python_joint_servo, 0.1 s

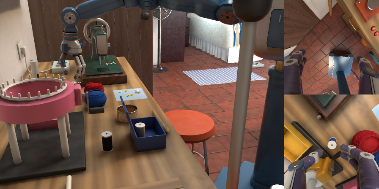R joints 143 75 46 -56 -68 -139, 375 -792 95, 2 -10 -100, -9 99 -10, 44, tips 0 -31 146, 12 30 147, -12 30 147. L joints 131 0 64 0 -66 90, 659 225 204, 0 0 -100, 0 -100 0, 126, tips 0 75 145, 12 -74 147, -12 -74 147. Torso joints 678. Camera 1126 38 424, -78 -50 -37, -53 85 -2
right.servo_j([2.494, 1.304, 0.802, -0.975, -1.184, -2.422])
right.gripper.move(0.044)
right.move_thumb(0.000, -0.031, 0.146)
right.move_index(0.012, 0.030, 0.147)
right.move_middle(-0.012, 0.030, 0.147)
left.servo_j([2.285, 0.000, 1.123, 0.000, -1.147, 1.571])
left.gripper.move(0.126)
left.move_thumb(0.000, 0.075, 0.145)
left.move_index(0.012, -0.074, 0.147)
left.move_middle(-0.012, -0.074, 0.147)
torso.move(0.678)

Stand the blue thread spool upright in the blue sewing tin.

right.servo_j([2.455, 1.307, 0.764, -0.931, -1.173, -2.466])
